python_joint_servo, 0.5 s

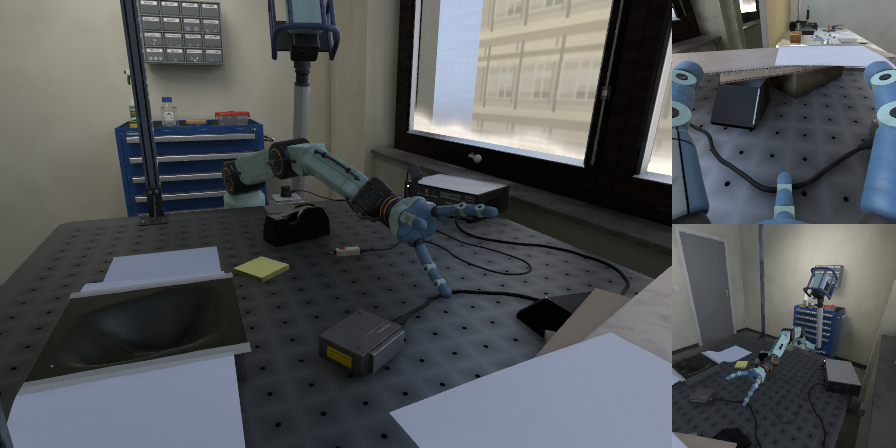R joints -17 54 36 40 -15 78, 915 227 103, 99 13 -5, 9 -86 -50, 142, tips 0 -82 147, 71 41 147, -80 47 141. Torso joints 5. Camera 1463 -157 338, -90 30 -30, 32 95 0
arm.servo_j([-0.295, 0.942, 0.629, 0.695, -0.254, 1.358])
arm.gripper.move(0.142)
arm.move_thumb(0.000, -0.082, 0.147)
arm.move_index(0.071, 0.041, 0.147)
arm.move_middle(-0.080, 0.047, 0.141)
torso.move(0.005)

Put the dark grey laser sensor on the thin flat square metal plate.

arm.servo_j([-0.298, 0.875, 0.722, 0.833, -0.229, 1.230])
arm.move_middle(-0.086, 0.050, 0.138)
